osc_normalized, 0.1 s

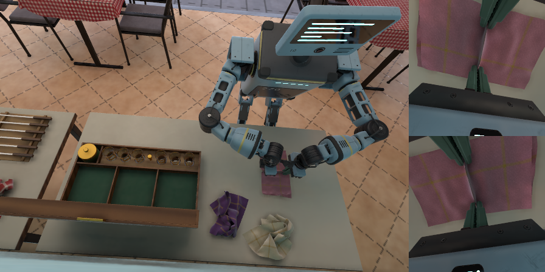R 510 -61 16, 1 16 -99, 100 0 1, 2. L 508 36 15, 0 -17 -99, -100 0 0, 3. Base. Camera 918 -418 1022, -50 3 -86, -5 100 6

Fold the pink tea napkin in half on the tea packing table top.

[0.000, 0.000, 0.000, 0.000, 0.000, 0.000, 1.00, 0.000, 0.000, 0.000, 0.000, 0.000, 0.000, 1.00, 0.000, 0.000, 0.000]
